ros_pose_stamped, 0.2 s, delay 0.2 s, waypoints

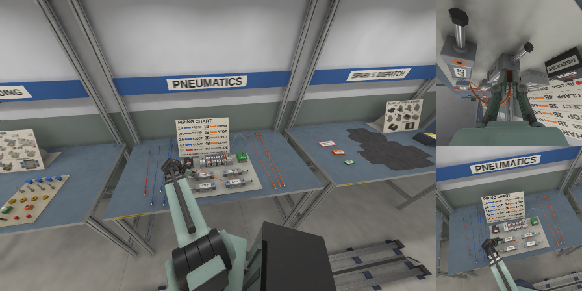R 297 -473 67, -34 -51 -79, 82 -57 1, 10. Base. Camera -23 88 851, 20 -74 -65, -96 -27 0
pose: {position: {x: 0.2970, y: -0.4727, z: 0.0666}, orientation: {x: 0.838, y: 0.438, z: -0.285, w: 0.153}}
gripper: {position: 0.0103}
base: {forward: 0.0000, left: 0.0000, turn_left: 0.000}

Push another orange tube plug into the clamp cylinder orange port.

pose: {position: {x: 0.2969, y: -0.4727, z: 0.0675}, orientation: {x: 0.839, y: 0.443, z: -0.281, w: 0.146}}
gripper: {position: 0.0255}
base: {forward: -0.0006, left: -0.0002, turn_left: 0.000}
